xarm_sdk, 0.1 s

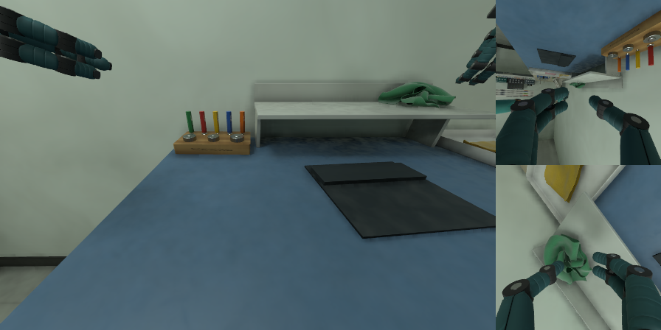R 646 -526 1075, 52 -24 -82, -62 54 -56, 42, tips 0 -30 145, 12 29 146, -12 29 146. L 449 202 1080, 36 -85 -38, 92 39 0, 30, tips 0 24 145, 12 -23 147, -12 -23 146. Base. Head 0 28. Camera 199 0 1063, 88 0 -48, 0 -100 0
right.set_servo_cartesian([646.0, -526.1, 1074.7, -145.5, 7.7, -125.9])
right.set_gripper_position(282)
right.move_thumb(0.0, -30.0, 145.0)
right.move_index(11.5, 29.0, 146.2)
right.move_middle(-11.5, 28.9, 146.5)
left.set_servo_cartesian([448.9, 202.4, 1079.9, 179.9, 67.4, 112.9])
left.set_gripper_position(204)
left.move_thumb(0.0, 24.3, 145.1)
left.move_index(11.5, -23.0, 146.6)
left.move_middle(-11.5, -23.1, 146.4)
base.move(0.0, 0.0, 0.0)
head.move(0.0, 28.5)

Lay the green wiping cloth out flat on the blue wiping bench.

right.set_servo_cartesian([649.1, -531.6, 1068.2, -147.0, 10.9, -127.5])
right.set_gripper_position(241)
right.move_thumb(0.0, -26.9, 145.0)
right.move_index(11.5, 26.0, 146.2)
right.move_middle(-11.5, 25.9, 146.5)
left.set_servo_cartesian([448.9, 202.2, 1080.0, 179.9, 67.4, 112.9])
left.set_gripper_position(203)
left.move_thumb(0.0, 24.4, 145.1)
left.move_index(11.5, -23.3, 146.5)
left.move_middle(-11.5, -23.2, 146.4)
base.move(0.0, 0.1, 0.0)
